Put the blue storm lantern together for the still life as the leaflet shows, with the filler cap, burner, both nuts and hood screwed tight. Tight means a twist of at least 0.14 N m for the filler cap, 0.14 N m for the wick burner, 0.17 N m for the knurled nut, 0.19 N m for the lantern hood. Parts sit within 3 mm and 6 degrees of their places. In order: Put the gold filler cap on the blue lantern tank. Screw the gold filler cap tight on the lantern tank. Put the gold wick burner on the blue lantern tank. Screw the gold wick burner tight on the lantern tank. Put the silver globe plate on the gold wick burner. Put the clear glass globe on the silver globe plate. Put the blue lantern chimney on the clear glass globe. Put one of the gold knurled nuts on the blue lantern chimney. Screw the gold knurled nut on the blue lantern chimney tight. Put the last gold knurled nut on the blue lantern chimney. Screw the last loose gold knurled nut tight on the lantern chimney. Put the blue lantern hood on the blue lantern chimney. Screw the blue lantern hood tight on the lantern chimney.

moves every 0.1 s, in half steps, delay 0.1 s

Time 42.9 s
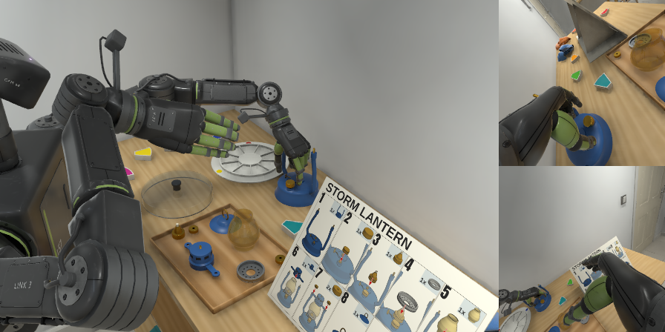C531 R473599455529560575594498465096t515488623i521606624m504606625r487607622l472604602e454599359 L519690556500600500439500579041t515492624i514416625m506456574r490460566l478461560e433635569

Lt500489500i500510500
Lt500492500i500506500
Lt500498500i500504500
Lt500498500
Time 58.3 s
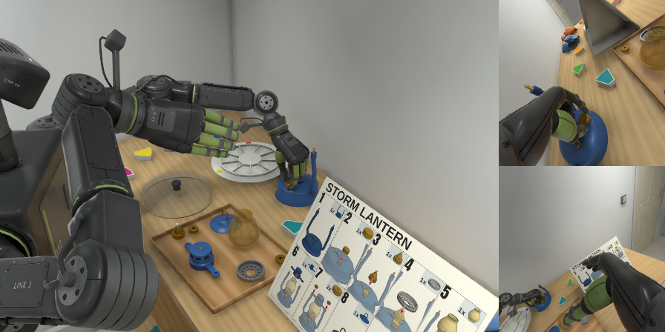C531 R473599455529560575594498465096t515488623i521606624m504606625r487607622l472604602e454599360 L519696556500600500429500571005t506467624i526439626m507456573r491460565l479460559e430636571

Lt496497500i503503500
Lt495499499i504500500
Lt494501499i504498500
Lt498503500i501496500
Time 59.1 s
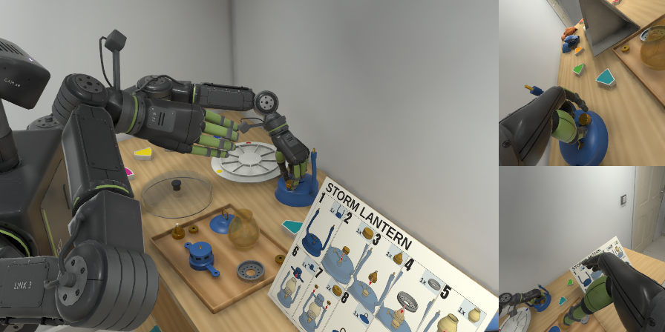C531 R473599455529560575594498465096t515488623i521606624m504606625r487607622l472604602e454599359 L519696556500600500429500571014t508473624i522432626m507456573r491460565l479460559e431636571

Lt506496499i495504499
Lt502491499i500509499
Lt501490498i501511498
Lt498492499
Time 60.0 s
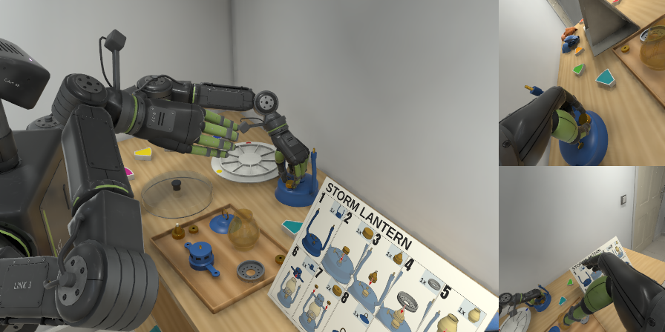C531 R473599455529560575594498465096t515488623i521606624m504606625r487607622l472604602e454599359 L519695556500600500429500571009t513469624i518435626m507456573r491460565l479460559e431636571

Lt495489499i504511498
Lt497488498i502511497
Li501510497
Lt496498500i503501500
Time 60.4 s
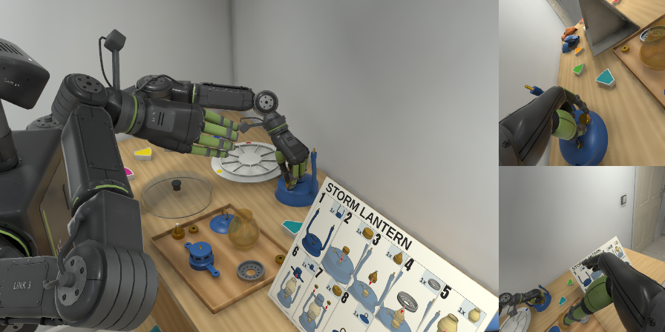C531 R473599455529560575594498465096t515488623i521606624m504606625r487607622l472604602e454599359 L519695556500600500429500571004t504467624i526440626m507456573r491460565l479460559e430636571

Lt495501500i505498500
Lt496502500i503496500
Lt502505499i498494500
Lt510508499i491492500
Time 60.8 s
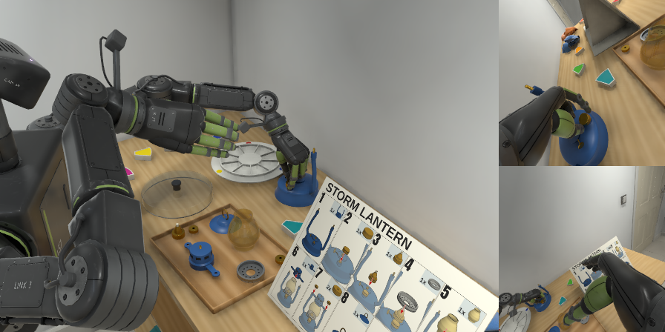C531 R473599455529560575594498465096t515488623i521606624m504606625r487607622l472604602e454599359 L519696556500600500429500571004t499466624i531439625m507456573r491460565l479460559e431636571

Lt515508500i485493500
Lt514504500i487497500
Lt508499500i493502500
Lt504493499i499508499
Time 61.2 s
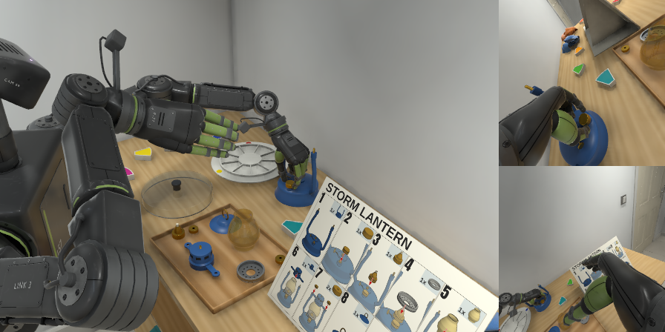C531 R473599455529560575594498465096t515488623i521606624m504606625r487607622l472604602e454599359 L519696556500600500429500571016t513474624i517431626m507456573r491460565l479460559e431636571

Lt501490498i501511498
Lt498491498
Li501509498
Lt497493498i503508498
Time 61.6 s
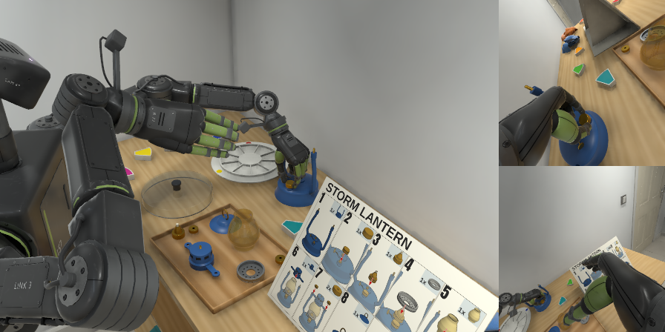C531 R473599455529560575594498465096t515488623i521606624m504606625r487607622l472604602e454599359 L519696556500600500429500571010t516470623i515435625m507456573r491460565l479460559e431636571

Lt496492498i504509498
Lt494491499i505510498
Lt494490499i505510498
Lt495489499i505511498
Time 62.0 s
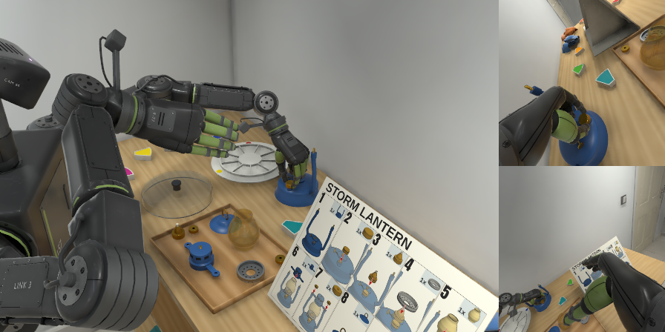C531 R473599455529560575594498465096t515488623i521606624m504606625r487607622l472604602e454599359 L519696556500600500429500571009t511469624i520436626m507456573r491460565l479460559e431636571

Lt496488498i503511498
Lt498488498i502511498
Lt496497499i503502499
Lt495500500i504499500
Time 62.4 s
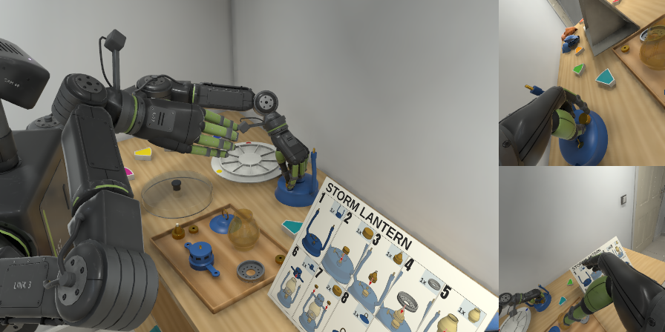C531 R473599455529560575594498465096t515488623i521606624m504606625r487607622l472604602e454599360 L519695556500600500429500571002t503465624i528441626m507456573r491460565l479460559e430636571

Lt495501500i504497500
Lt499504500i500495500
Lt507507500i494493500
Lt514508500i487492500
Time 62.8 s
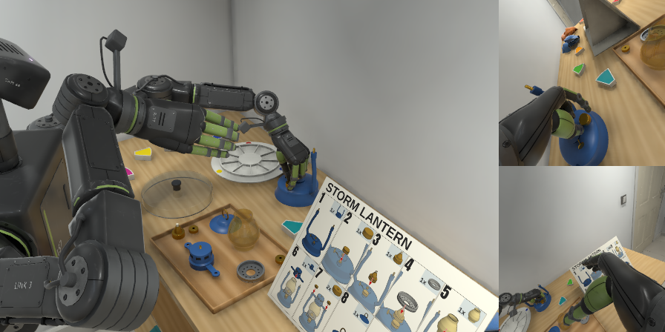C531 R473599455529560575594498465096t515488623i521606624m504606625r487607622l472604602e454599359 L519696556500600500429500571007t499468624i530437626m507456573r491460565l479460559e431636571

Lt516506500i486495500
Lt511501499i490500499
Lt505495499i496506499
Lt501490498i500510499
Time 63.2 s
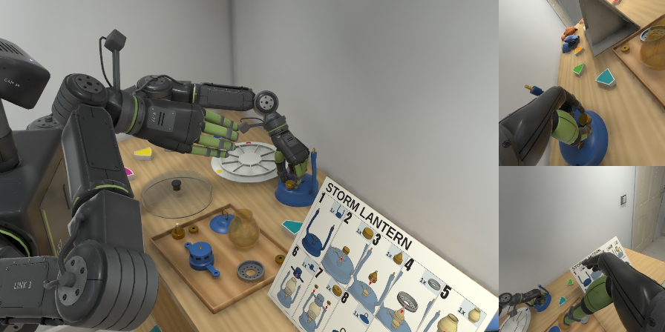C531 R473599455529560575594498465096t515488623i521606624m504606625r487607622l472604602e454599359 L519696556500600500429500571015t516473624i515432625m507456573r491460565l479460559e431636571

Lt500490498i501510499
Lt498493499
Lt497493499i502509498
Lt496492499i504509498
Lt495491498i505509498
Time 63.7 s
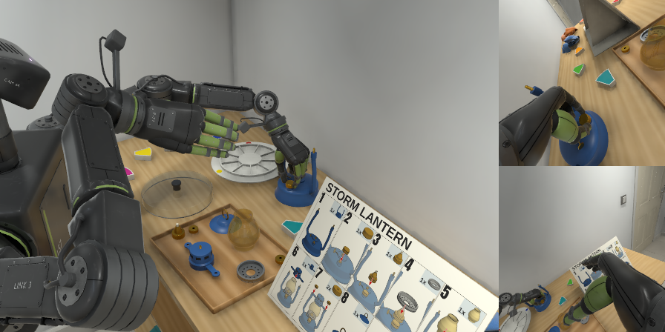C531 R473599455529560575594498465096t515488623i521606624m504606625r487607622l472604602e454599359 L519695556500600499429500571010t515470624i515435626m507456573r491460565l479460559e431636571

Lt495490498i506510498
Lt495489498i505511497
Lt496489498i504511497
Lt497488498i502511497
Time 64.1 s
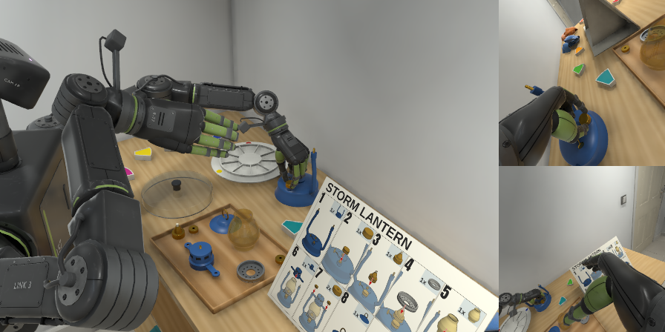C531 R473599455529560575594498465096t515488623i521606624m504606625r487607622l472604602e454599360 L519695556500600500429500571007t508468624i523437626m507456573r491460565l479460559e431636571

hold
L500498497t495499500i503500500
Lt495501500i505497501
Lt497503500i503496501
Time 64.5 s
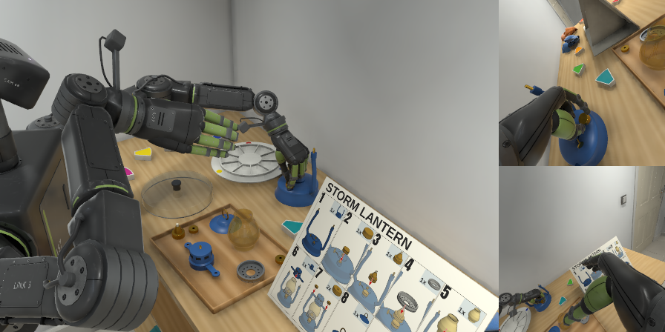C531 R473599455529560575594498465096t515488623i521606624m504606625r487607622l472604602e454599359 L519696556500600500429500571002t502465624i528441625m507456573r491460565l479460559e430636571

Lt503506500i497493500
Lt511508500i489492500
Lt516507500i485493500
Lt513503500i488498500
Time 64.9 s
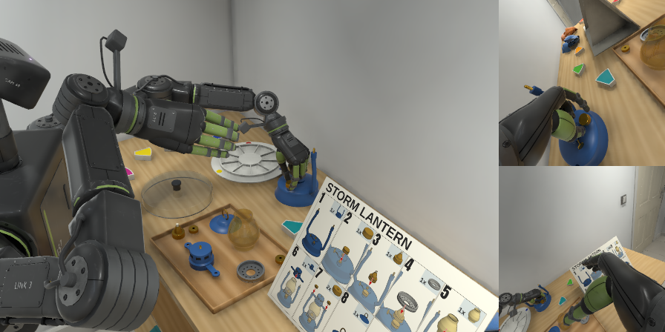C531 R473599455529560575594498465096t515488623i521606624m504606625r487607622l472604602e454599359 L519696556500600500429500571011t504471624i526434626m507456573r491460565l479460559e431636571

Lt507497499i494503499
Lt502492499i499509499
Lt501489498i501511498
Lt499492498
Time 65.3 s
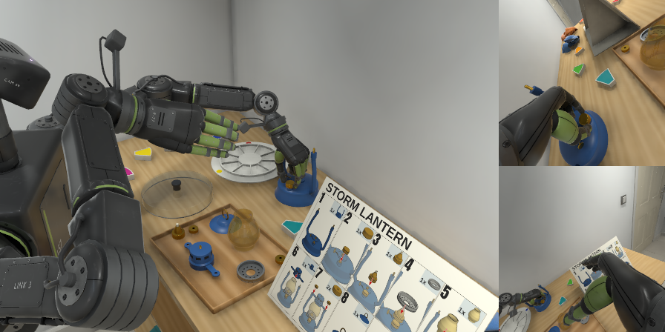C531 R473599455529560575594498465096t515488623i521606624m504606625r487607622l472604602e454599359 L519696556500600500429500571012t516471624i515433625m507456573r491460565l479460559e431636571

Lt498493498i502509498
Lt496493498i503509498
Lt496492498i505509498
Lt494491499i505510498
Lt494490499i505510498
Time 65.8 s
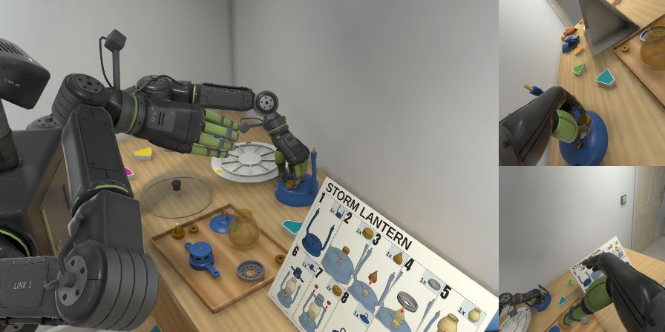C531 R473599455529560575594498465096t515488623i521606624m504606625r487607622l472604602e454599359 L519696556500600500429500571009t514470623i518435626m507456573r491460565l479460559e431636571

Lt495489499i504511498
Lt497488498i503511497
Lt499488498
Lt496497500i503502500
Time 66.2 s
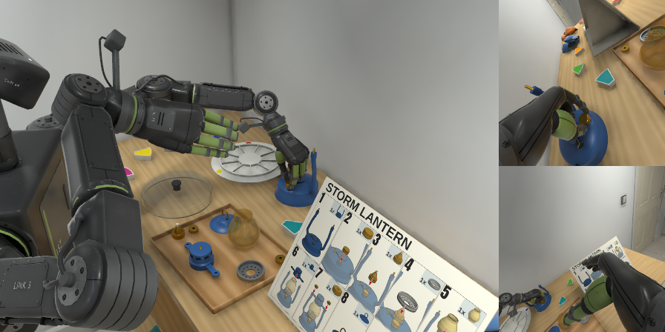C531 R473599455529560575594498465096t515488623i521606624m504606625r487607622l472604602e454599359 L519695556500600500429500571005t505467624i526439626m507456573r491460565l479460559e430636571

Lt495501500i505499500
Lt495502499i504497500
Lt501504499i500495500
Lt508507500i492492500
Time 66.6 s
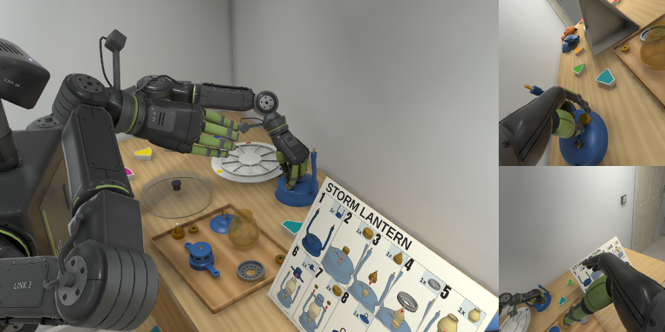C531 R473599455529560575594498465096t515488623i521606624m504606625r487607622l472604602e454599359 L519696556500600500429500571004t499466624i531439625m507456573r491460565l479460559e431636571

Lt515508500i486493500
Lt515506500i486495500
Lt510500500i492501500
Lt504494499i497507499
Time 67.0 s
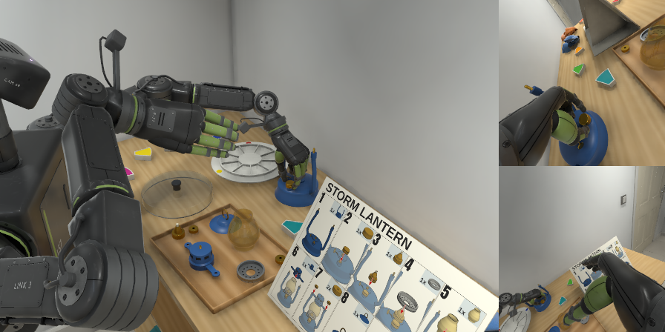C531 R473599455529560575594498465096t515488623i521606624m504606625r487607622l472604602e454599359 L519696556500600500429500571016t513474624i518431626m507456573r491460565l479460559e431636571

Lt501490498i501511498
Lt498491498i501510498
hold
Lt497493498i502508498
Lt496492498i504509498
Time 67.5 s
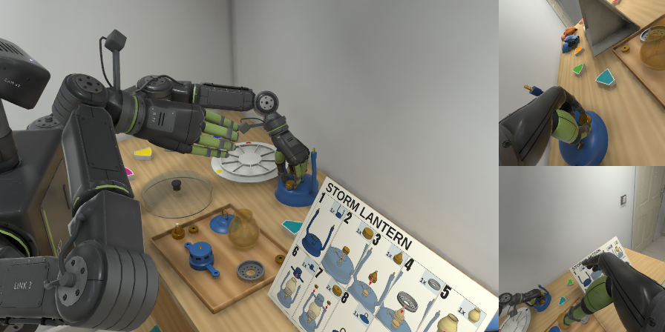C531 R473599455529560575594498465096t515488623i521606624m504606625r487607622l472604602e454599359 L519696555500600500429500571010t516470623i515435625m507456573r491460565l479460559e431636571

Lt494491499i505509498
Lt494490499i506510498
Lt495489499i505511498
Lt496488498i504511498
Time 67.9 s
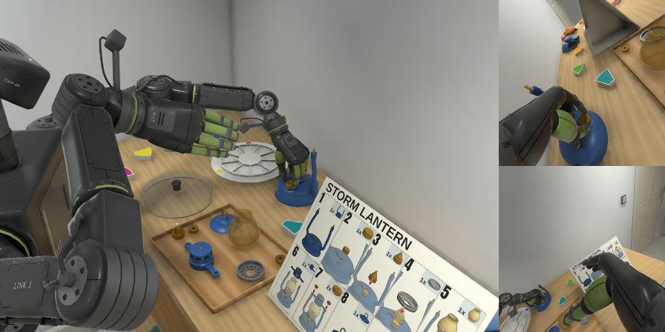C531 R473599455529560575594498465096t515488623i521606624m504606625r487607622l472604602e454599359 L519696556500600500429500571008t510469624i521436626m507456573r491460565l479460559e430636571

Li502511498
Lt496497500i503502500
Lt495499500i503499500
Lt495501500i504497500
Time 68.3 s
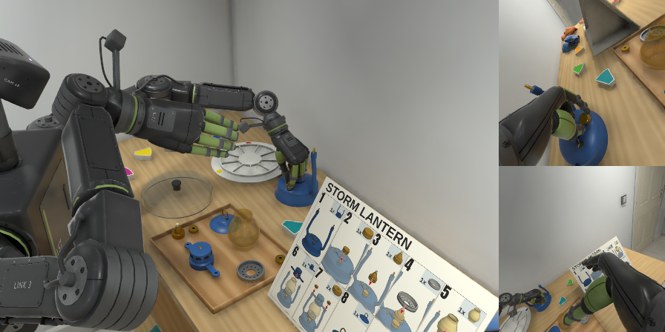C531 R473599455529560575594498465096t515488623i521606624m504606625r487607622l472604602e454599359 L519696556500600500429500571002t503466624i528441626m507456573r491460565l479460559e430636571

Lt498503500i501496500
Lt505507500i495493500
L497498498t513508500i488492500
Lt516506500i485494500
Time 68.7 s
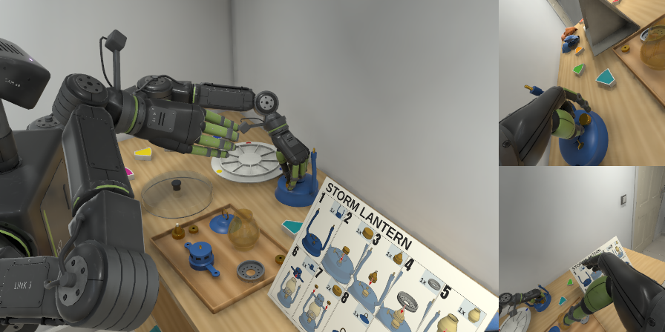C531 R473599455529560575594498465096t515488623i521606624m504606625r487607622l472604602e454599359 L519696556500600500429500571010t502470624i527435626m507456573r491460565l479460559e431636571

Lt512502499i489499499
Lt506496499i495505499
Lt502491498i500509499
Lt501490498i502510499
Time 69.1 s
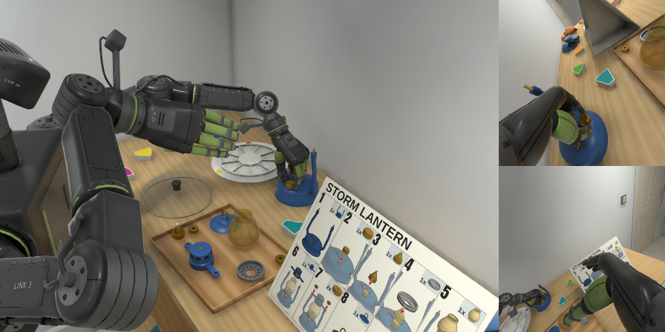C531 R473599455529560575594498465096t515488623i521606624m504606625r487607622l472604602e454599359 L519696556500600500429500571014t516473624i515432625m507456573r491460565l479460559e431636571

Lt498493499
Lt497493499i502509498
Lt496493499i503509498
Lt495492498i504509498
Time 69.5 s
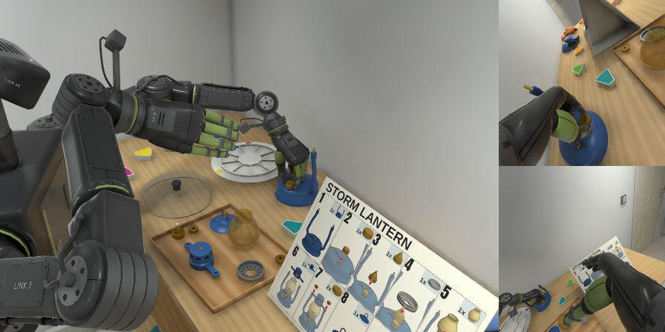C531 R473599455529560575594498465096t515488623i521606624m504606625r487607622l472604602e454599359 L519696555500600500429500571010t516470624i516435626m507456573r491460565l479460559e431636571

Lt494491498i505510498
Lt494489498i505510497
Lt495488498i504511497
Li503511498
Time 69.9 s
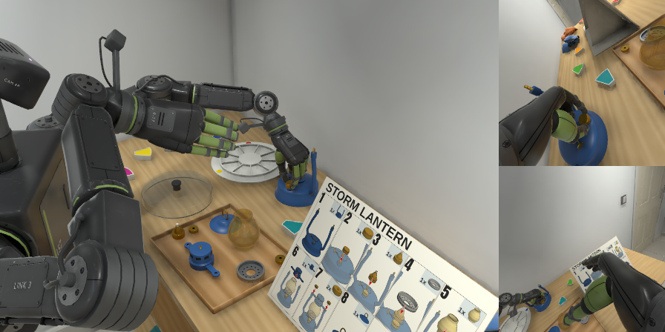C531 R473599455529560575594498465096t515488623i521606624m504606625r487607622l472604602e454599359 L519696556500600500429500571007t509469624i523437626m507456573r491460565l479460559e430636571

Lt499489498
Lt496498500i503500500
Lt494501500i504497500
Lt496502500i504496500
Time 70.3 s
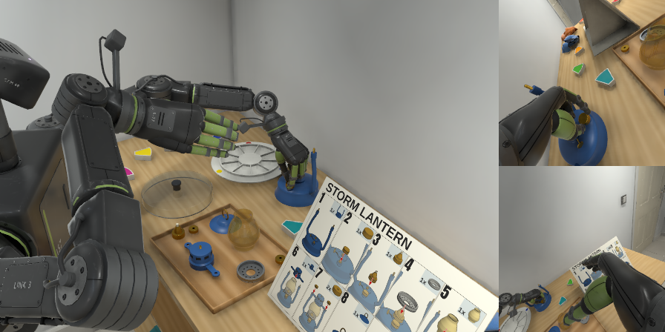C531 R473599455529560575594498465096t515488623i521606624m504606625r487607622l472604602e454599359 L519696556500600500429500571002t502466624i528442626m507456573r491460565l479460559e430636571

Lt502505500i498494500
Lt510508500i490492500
Lt515507500i485493500
Lt514504500i488497500
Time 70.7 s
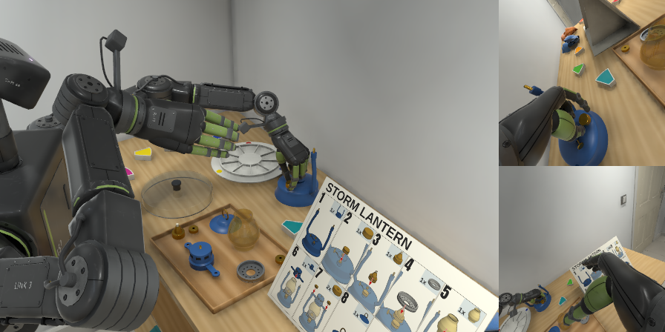C531 R473599455529560575594498465096t515488623i521606624m504606625r487607622l472604602e454599359 L519696556500600500429500571010t503470624i527434626m507456573r491460565l479460559e431636571

Lt508499499i493502499
Lt503493499i498507499
Lt501490498i501510498
Lt499491499i502510499
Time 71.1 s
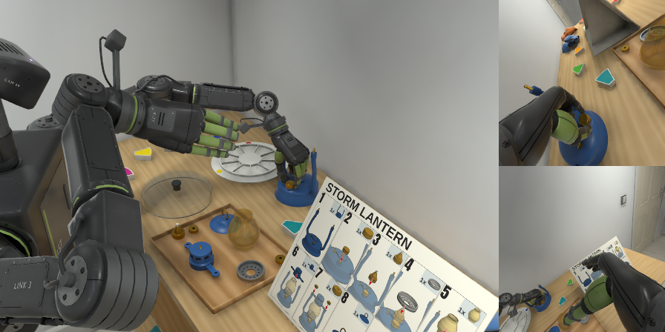C531 R473599455529560575594498465096t515488623i521606624m504606625r487607622l472604602e454599359 L519696556500600500429500571011t516470623i515434625m507456573r491460565l479460559e431636571

Lt498493499
Lt496493498i502509498
Lt496492498i504509498
Lt494491498i505509498
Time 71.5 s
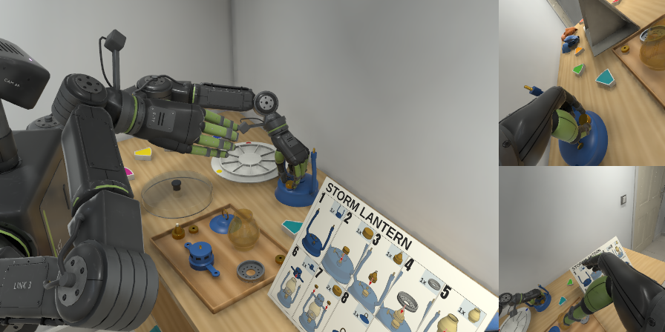C531 R473599455529560575594498465096t515488623i521606624m504606625r487607622l472604602e454599359 L519696555500600500429500571009t514470624i517435626m507456573r491460565l479460559e431636571

Lt494490498i505510497
Lt495489498i505511497
Lt496488499i503511498
Li501510498
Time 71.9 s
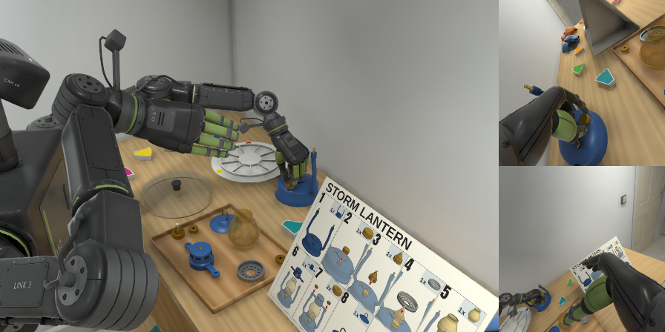C531 R473599455529560575594498465096t515488623i521606624m504606625r487607622l472604602e454599360 L519696556500600500429500571005t506467624i525439625m507456573r491460565l479460559e430636571

Lt496497500i503502500
Lt495500499i504498500
Lt495501499i504497500
Lt500504500i501495500
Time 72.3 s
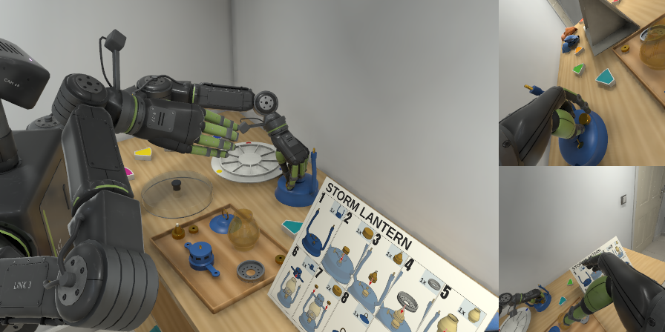C531 R473599455529560575594498465096t515488623i521606624m504606625r487607622l472604602e454599359 L519696556500600500429500571003t500466624i530440626m507456573r491460565l479460559e430636571

Lt507507500i494493500
Lt514508500i487492500
Lt515506500i485495500
Lt511501500i491500500
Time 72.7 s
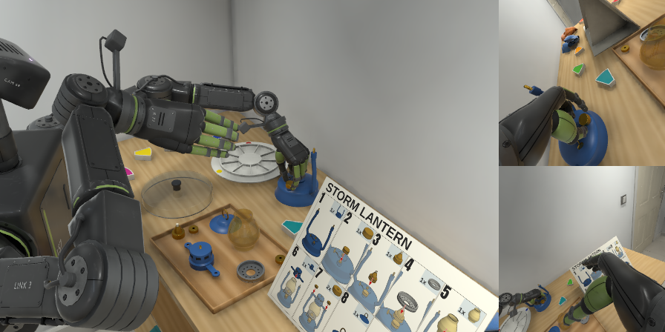C531 R473599455529560575594498465096t515488623i521606624m504606625r487607622l472604602e454599359 L519696556500600500429500571015t509473624i521431626m507456573r491460565l479460559e431636571

Lt505495499i496506499
Lt502490498i501510498
Lt500490498i501510498
Lt498493499
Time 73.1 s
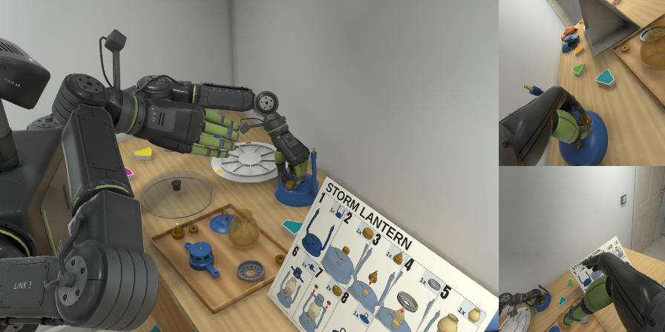C531 R473599455529560575594498465096t515488623i521606624m504606625r487607622l472604602e454599359 L519696556500600500429500571010t517470623i515434625m507456573r491460565l479460559e431636571

Lt497493499i502509499
Lt496493498i504509498
Lt495492498i505509498
Lt494491498i505510497
Lt494489499i504510498
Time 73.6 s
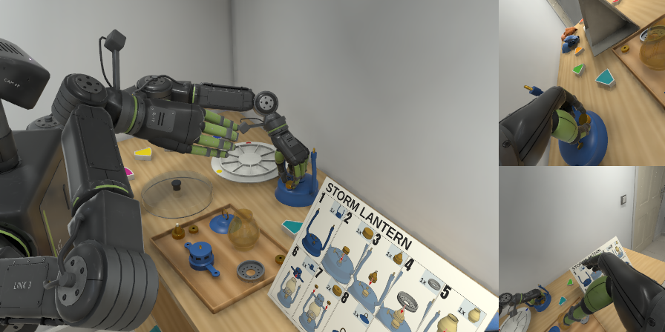C531 R473599455529560575594498465096t515488623i521606624m504606625r487607622l472604602e454599359 L519696555500600500429500571009t512469624i520436626m507456573r491460565l479460559e430636571

Lt495488499i504510498
Lt497488498i503510498
Li501509498
Lt495499499i503500500
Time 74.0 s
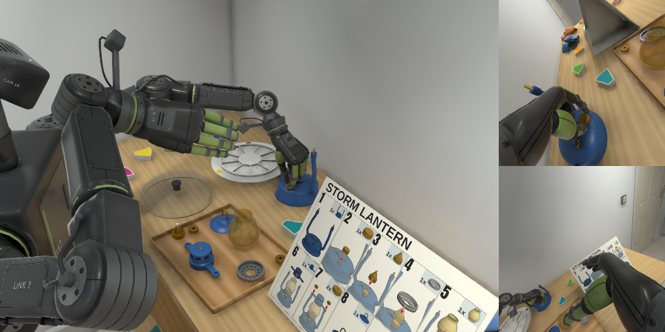C531 R473599455529560575594498465096t515488623i521606624m504606625r487607622l472604602e454599360 L519696556500600500429500571003t504466624i527441625m507456573r491460565l479460559e430636571

Lt494501500i504497500
Lt496503500i503495500
Lt503506500i497493500
Lt511508500i489492500
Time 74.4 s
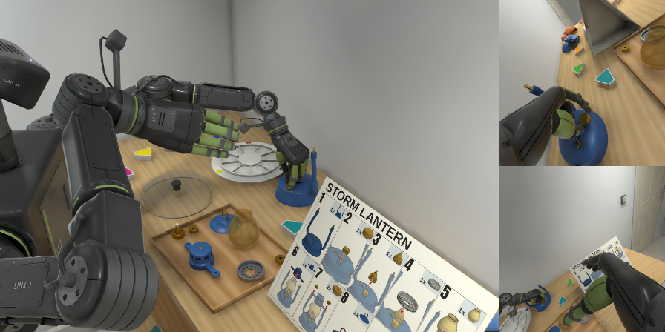C531 R473599455529560575594498465096t515488623i521606624m504606625r487607622l472604602e454599359 L519696556500600500429500571005t499467624i531439625m507456573r491460565l479460559e431636571

Lt516507500i485494500
Lt513503499i488498500
Lt507497499i494503500
Lt502492499i499508499
